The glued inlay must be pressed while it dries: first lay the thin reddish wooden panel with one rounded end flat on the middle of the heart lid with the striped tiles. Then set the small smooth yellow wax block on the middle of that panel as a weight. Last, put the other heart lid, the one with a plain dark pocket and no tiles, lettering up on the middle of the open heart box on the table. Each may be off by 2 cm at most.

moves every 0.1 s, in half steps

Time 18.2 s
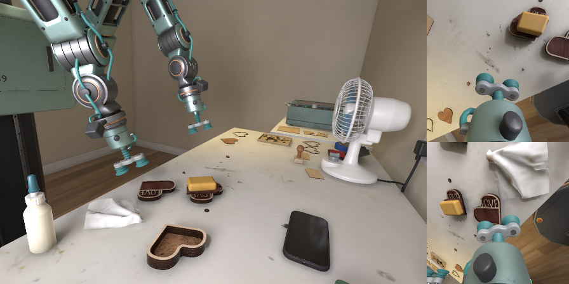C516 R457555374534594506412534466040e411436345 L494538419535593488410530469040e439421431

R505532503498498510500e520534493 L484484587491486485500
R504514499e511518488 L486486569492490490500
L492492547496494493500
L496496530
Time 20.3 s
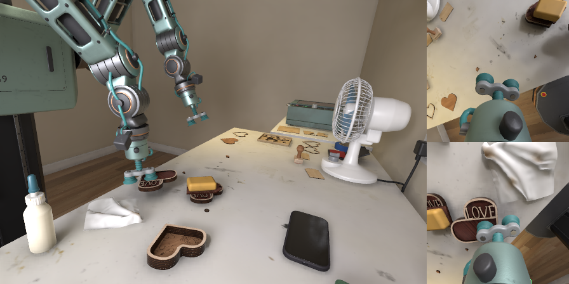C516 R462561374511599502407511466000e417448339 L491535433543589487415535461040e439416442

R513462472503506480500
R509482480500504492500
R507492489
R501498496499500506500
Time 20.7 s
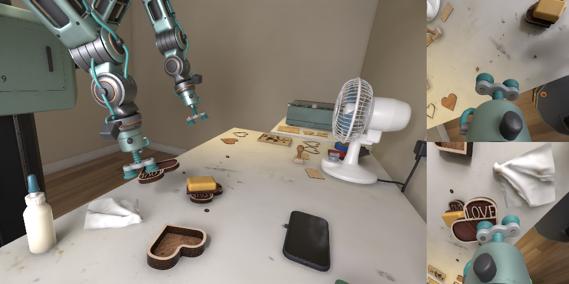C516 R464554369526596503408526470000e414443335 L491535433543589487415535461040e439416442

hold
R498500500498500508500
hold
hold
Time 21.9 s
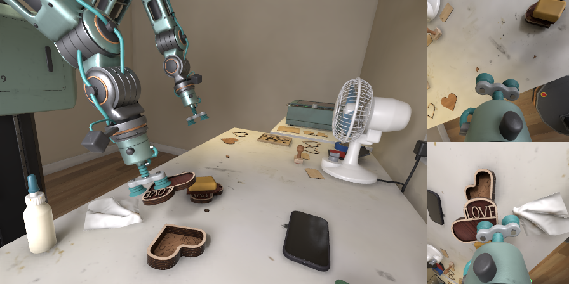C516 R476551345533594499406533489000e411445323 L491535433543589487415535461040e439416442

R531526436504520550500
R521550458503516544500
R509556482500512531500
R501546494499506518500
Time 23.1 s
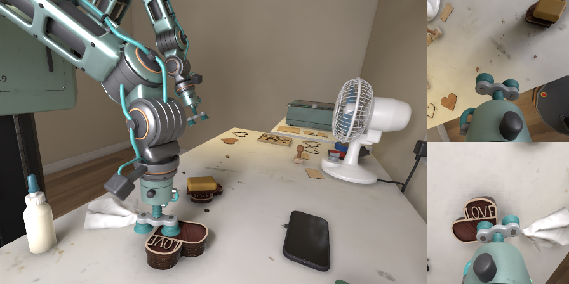C516 R482563332501600499400501505040e420463327 L491535433543589487415535461040e439416442

hold
hold
hold
R500496500
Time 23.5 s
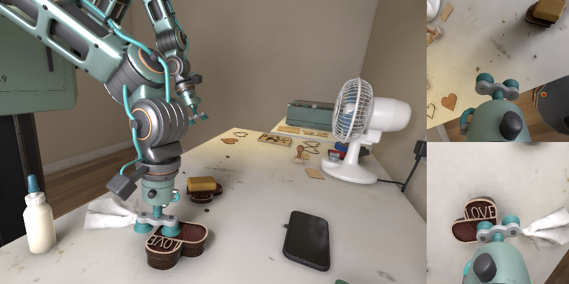C516 R482563332499600499400499505040e421463328 L491535433543589487415535461040e439416442

R500490500
R498468500498500491500
R494434500497500479500
R479412501495500464500
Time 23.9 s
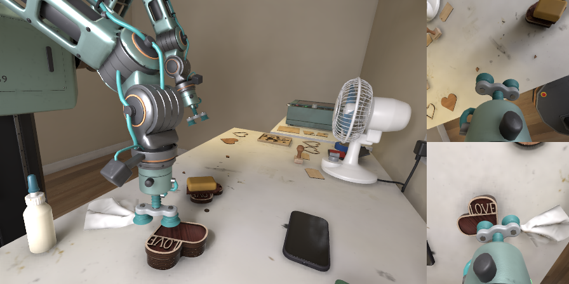C516 R482556332506600498400506505040e417456325 L491535433543589487415535461040e439416442

R457408506494500451500
R440418509495498449500
R433436512496498458500
R442458510498500468500
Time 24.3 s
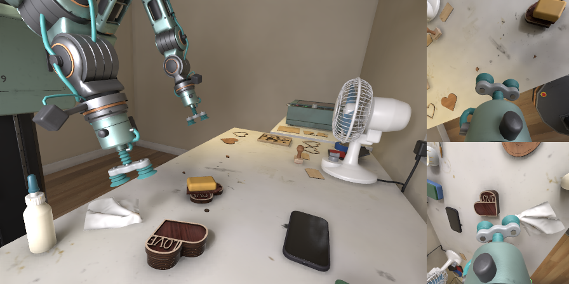C516 R472540334537593495407537504040e401436314 L491535433543589487415535461040e439416442

R461474508499500481500
R478486505498500491500
hold
R498500500
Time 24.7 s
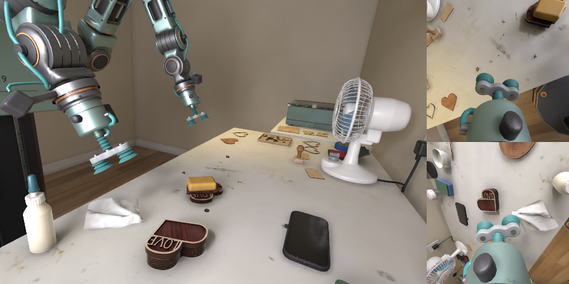C516 R465535335548587493413549503040e396432312 L491535433543589487415535461040e439416442

hold
hold
hold
hold
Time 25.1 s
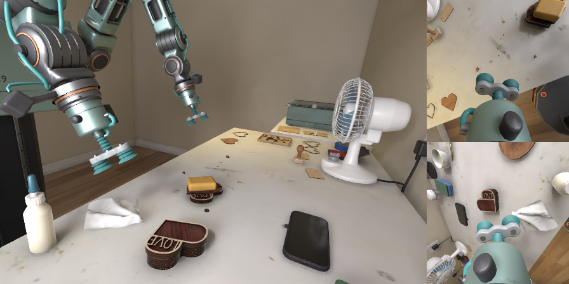C516 R465535335548587493412548504040e396432312 L491535433543589487415535461040e439416442

hold
hold
hold
hold
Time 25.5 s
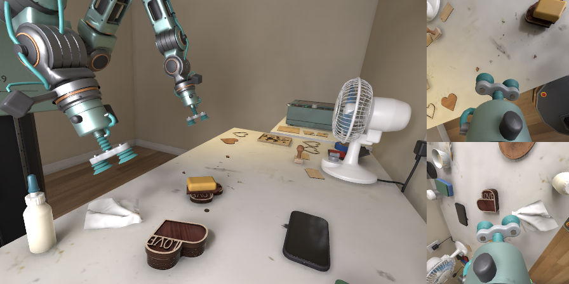C516 R465535335548588493412548504040e396432312 L491535433543589487415535461040e439416442

done
